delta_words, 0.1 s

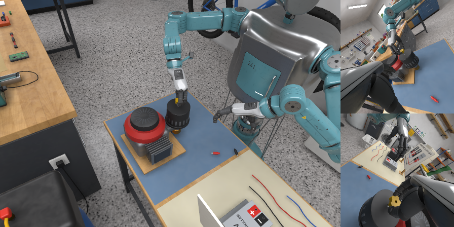R 65 623 676, 0 100 -2, 23 -2 -97, 25, tips 15 27 124, 22 67 125, 4 68 125. L 257 592 514, -10 99 3, 94 11 -32, 96, tips 15 21 118, 21 -115 119, 4 -116 120. Base. Camera 846, 3 72 69, 100 -4 0

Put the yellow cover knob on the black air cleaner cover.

R down 8 close 15t502517496i499487496m500494498 L right 0 tipaway 0t500499500i500500499m500500500 B500500500
